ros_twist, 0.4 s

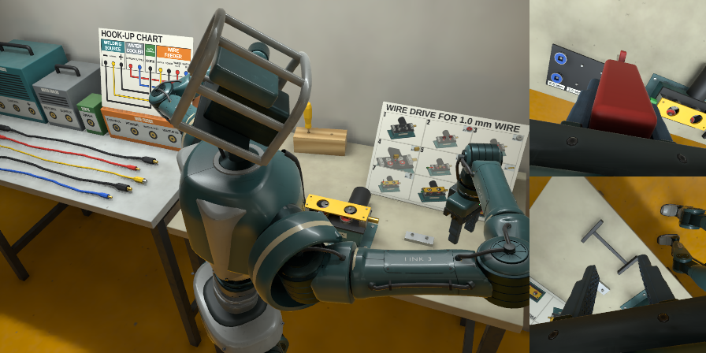R 474 -176 244, -1 -1 -100, -98 -20 1, 47. L 251 419 291, 0 0 -100, 78 -63 0, 42. Base. Camera -175 -689 1045, 27 73 -63, 91 -41 -8

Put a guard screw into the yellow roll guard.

right_twist: {linear: {x: 0.066, y: 0.144, z: -0.136}, angular: {x: 0.02, y: 0.00, z: 0.48}}
right_gripper: {position: 0.034}
left_twist: {linear: {x: 0.000, y: 0.000, z: 0.000}, angular: {x: 0.00, y: 0.00, z: 0.00}}
left_gripper: {position: 0.025}
cmd_vel: {linear: {x: 0.000, y: 0.000}, angular: {z: 0.000}}
